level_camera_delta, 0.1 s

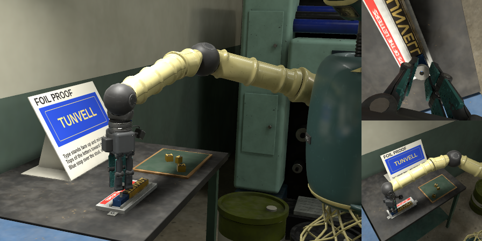R -155 457 1250, 1 100 -1, 51 -1 -86, 25. Base. Camera 536, 1 22 98, 100 -2 0

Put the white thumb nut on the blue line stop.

R500500501500500501491 B500500500
